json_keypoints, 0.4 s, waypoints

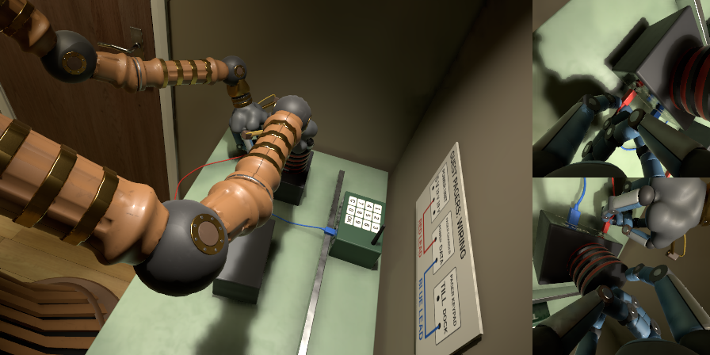R 842 -28 189, 46 51 -73, 72 27 64, 0, tips 0 35 115, 23 0 179, 0 -7 139, -20 1 177. L 813 59 43, 21 -42 -88, 68 -59 44, 0, tips 0 -35 115, 11 -2 178, 0 7 139, -10 -2 178. Base. Camera 317 -643 832, 42 55 -72, 86 -49 13
{"right": {"points": [786.7, -88.8, 276.1, 835.1, -30.8, 182.3, 849.4, -25.5, 195.2], "thumb": [0.0, 35.1, 114.6], "index": [22.5, 0.0, 179.0], "middle": [0.0, -7.2, 138.8], "ring": [-19.8, 1.1, 177.0]}, "left": {"points": [788.4, 110.0, 149.0, 820.0, 53.3, 47.6, 806.5, 65.0, 38.8], "thumb": [0.0, -35.1, 114.7], "index": [10.7, -2.1, 178.1], "middle": [0.0, 7.0, 139.4], "ring": [-10.0, -1.6, 177.9]}, "base": [0.0, 0.0, 0.000]}

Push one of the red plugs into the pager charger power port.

{"right": {"points": [785.4, -88.4, 271.7, 832.7, -30.3, 177.4, 847.2, -24.9, 190.1], "thumb": [0.0, 33.4, 119.0], "index": [22.6, 0.0, 179.0], "middle": [0.0, -13.1, 130.0], "ring": [-25.3, -7.9, 180.0]}, "left": {"points": [795.5, 102.4, 151.3, 827.8, 46.6, 49.6, 814.1, 58.3, 40.8], "thumb": [0.0, -34.3, 120.3], "index": [-1.0, 1.8, 171.5], "middle": [0.0, 13.1, 130.0], "ring": [1.5, 1.0, 171.3]}, "base": [0.0, -0.1, 0.000]}
